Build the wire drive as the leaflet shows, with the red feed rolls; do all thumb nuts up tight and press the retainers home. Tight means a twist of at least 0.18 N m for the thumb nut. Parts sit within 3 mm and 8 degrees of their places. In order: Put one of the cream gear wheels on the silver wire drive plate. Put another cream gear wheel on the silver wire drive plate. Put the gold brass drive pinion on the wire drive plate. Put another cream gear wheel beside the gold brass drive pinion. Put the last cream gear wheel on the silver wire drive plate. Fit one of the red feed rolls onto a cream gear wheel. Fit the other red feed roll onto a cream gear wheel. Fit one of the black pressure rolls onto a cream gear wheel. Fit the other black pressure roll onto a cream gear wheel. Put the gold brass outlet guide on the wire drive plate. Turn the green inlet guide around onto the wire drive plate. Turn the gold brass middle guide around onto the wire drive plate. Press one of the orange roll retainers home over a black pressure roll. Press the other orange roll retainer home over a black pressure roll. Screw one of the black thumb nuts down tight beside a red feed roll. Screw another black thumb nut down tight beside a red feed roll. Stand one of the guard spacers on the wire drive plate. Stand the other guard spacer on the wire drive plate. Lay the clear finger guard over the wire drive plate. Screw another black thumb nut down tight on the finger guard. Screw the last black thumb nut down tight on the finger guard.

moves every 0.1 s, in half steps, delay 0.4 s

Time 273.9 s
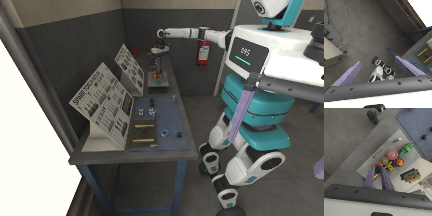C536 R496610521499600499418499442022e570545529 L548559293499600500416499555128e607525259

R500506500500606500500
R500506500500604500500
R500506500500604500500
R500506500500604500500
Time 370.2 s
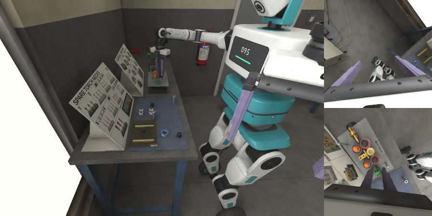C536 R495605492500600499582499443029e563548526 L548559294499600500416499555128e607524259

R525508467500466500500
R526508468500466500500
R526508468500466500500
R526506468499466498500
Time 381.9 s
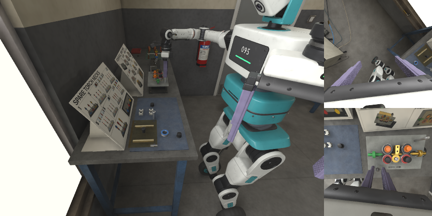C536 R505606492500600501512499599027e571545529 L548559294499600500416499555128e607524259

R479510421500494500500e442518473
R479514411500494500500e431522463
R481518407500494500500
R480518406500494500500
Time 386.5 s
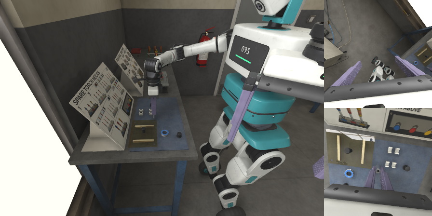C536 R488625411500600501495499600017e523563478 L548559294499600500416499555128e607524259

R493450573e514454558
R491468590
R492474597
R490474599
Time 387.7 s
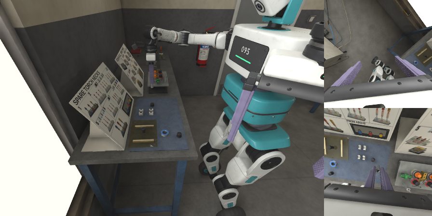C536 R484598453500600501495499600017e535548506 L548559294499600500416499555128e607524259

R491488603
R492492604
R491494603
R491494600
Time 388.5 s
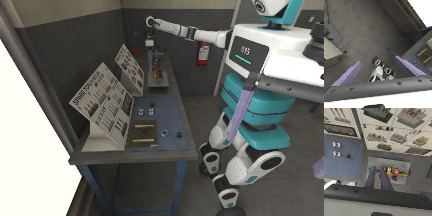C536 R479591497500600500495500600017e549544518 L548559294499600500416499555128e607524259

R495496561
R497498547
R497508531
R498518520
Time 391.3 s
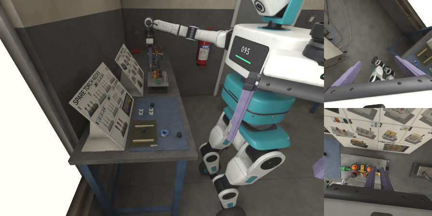C536 R477596530500600501495499600017e550543520 L548559294499600500416499555128e607524259

R500512500
R500516500
R500518500
R500518500
R500518500
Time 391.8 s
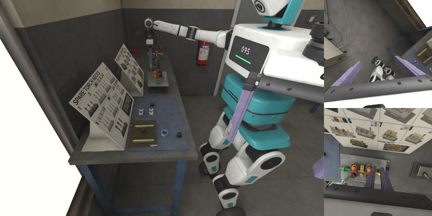C536 R477597530500600501495499600017e550544520 L548559294499600500416499555128e607524259

R498518501
R500520503
R501520502
R501518502
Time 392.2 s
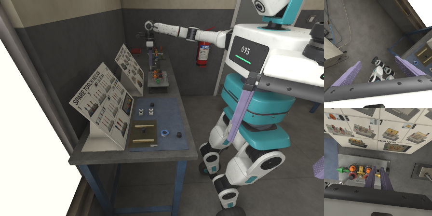C536 R477601530500600501495499600017e551545520 L548559294499600500416499555128e607524259

R500518500
R500520500
R499518498
R500514500
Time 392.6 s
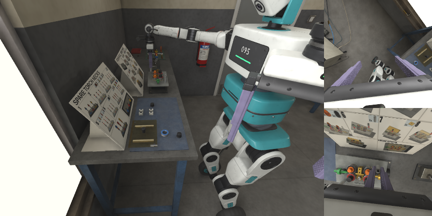C536 R477605530500600501495499600017e551546520 L548559294499600500416499555128e607524259

R500510500
R500508500
hold
hold
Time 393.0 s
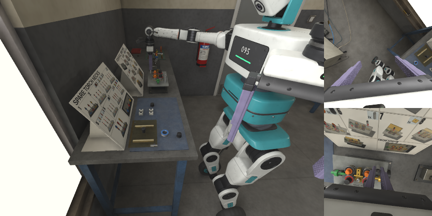C536 R477609530500600501495499600017e552547520 L548559294499600500416499555128e607524259

R500502500500500500515
R500502500500500500510
hold
hold
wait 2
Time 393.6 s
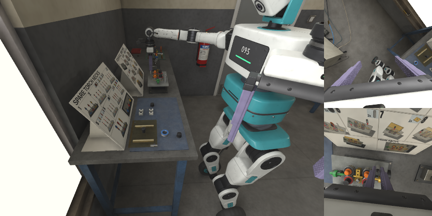C536 R477610530500600501495499600017e552548520 L548559294499600500416499555128e607524259

hold
hold
R500492500
R500484500
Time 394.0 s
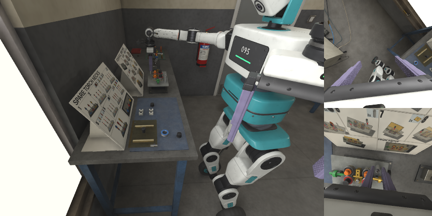C536 R477611530500600501495499600027e552548520 L548559294499600500416499555128e607524259

R498472501
R499460498
R498452488
R500452474
R500470453e498488501
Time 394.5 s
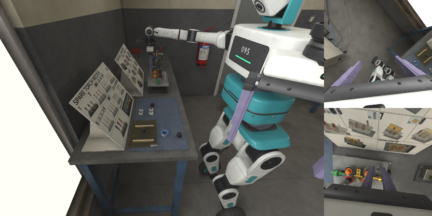C536 R477608530500600501495499600027e552547520 L548559294499600500416499555128e607524259

R501494435500500500504e503494503
R498506419
R498508406
R497510399499500498497
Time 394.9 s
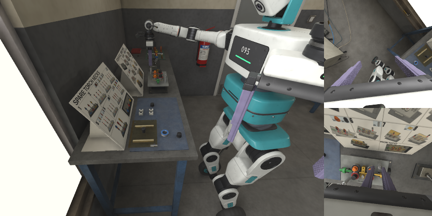C536 R477598526500600501495499600027e551545520 L548559294499600500416499555128e607524259

R500512399
R499512398
R496510397
R495510396
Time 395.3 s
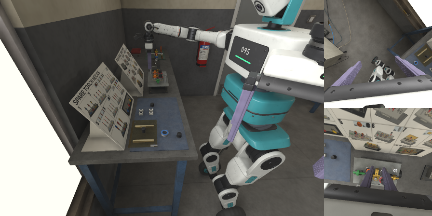C536 R477599508500600502495498600031e551545520 L548559294499600500416499555128e607524259

R496512397
R497512399
R499512398500500500505
R500514399
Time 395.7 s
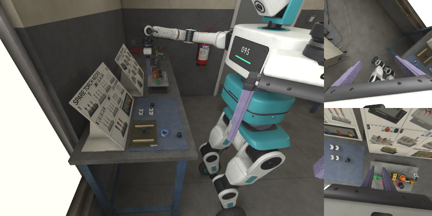C536 R476602485500600502495498600028e545547516 L548559294499600500416499555128e607524259

R499514400498500501503
R499514400
R502512398
R500512396
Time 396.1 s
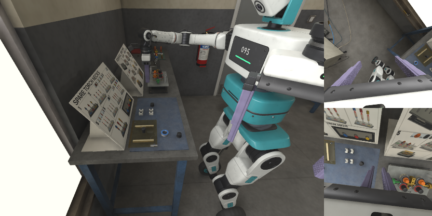C536 R476604463500600502495498600029e537549508 L548559294499600500416499555128e607524259

R496512397
R496512397
R498512396
R499510398
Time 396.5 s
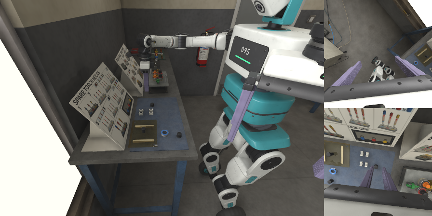C536 R476607441500600502495498600031e529552496 L548559294499600500416499555128e607524259

R500508399500498500504
R500508402
R500510402
R500512405
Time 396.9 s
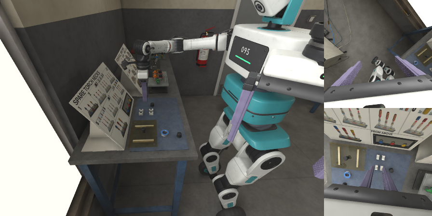C536 R476610418500600502495498600031e521554480 L548559294499600499416500555128e607524259

R501510409498500501504
R501514422
R499522439
R497538461
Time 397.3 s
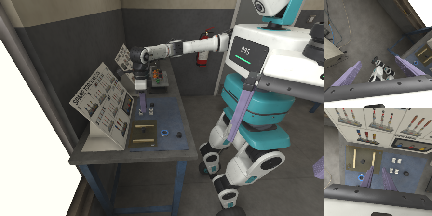C536 R476612396501600502494498600035e517554461 L548559294499600499416500555128e607524259

R498552481
R501552494498500501503
R500542500
R500532500
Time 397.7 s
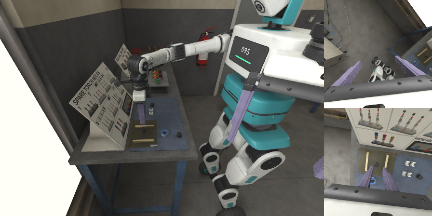C536 R476616381501600502494498600035e517553445 L548559294499600499416499555128e607524259

R500528500500500500495
R498522501
R500516503
R501508502500500500505
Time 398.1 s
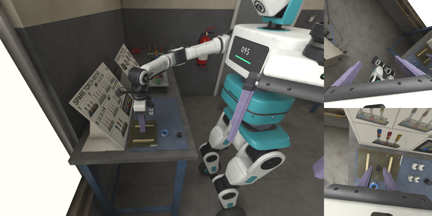C536 R476626380500600501495499600038e519558442 L548559294499600500416499555128e607524259

R500502500
hold
R500500500500500500467
hold
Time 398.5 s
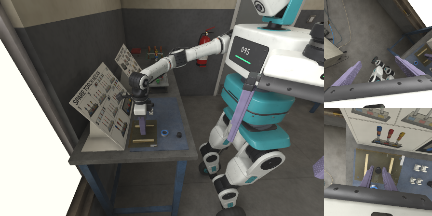C536 R476631380501600501495499600033e519560441 L548559294499600500416499555128e607524259

R500500500
hold
hold
hold
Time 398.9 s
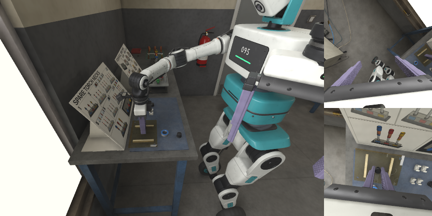C536 R476631380501600501495499600021e519560441 L548559294499600500416499555128e607524259

R500494500
R500488500
R500482500
R501478502
R503470503
R504462505
R508452506
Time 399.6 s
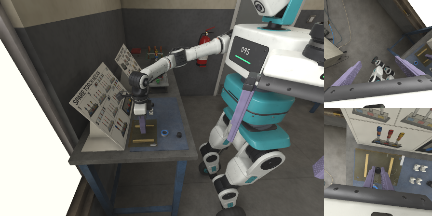C536 R476629380501600501495499600021e519560442 L548559294499600500416499555128e607524259

R511442507
R510438515
R510442525
R512452540
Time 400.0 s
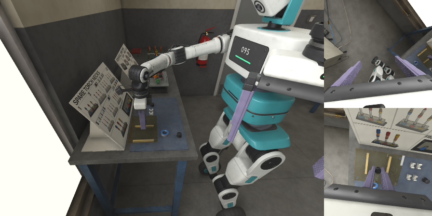C536 R477622381500600501495499600021e518557443 L548559294499600500416499555128e607524259

R510462554
R510472566
R512476575
R513478580
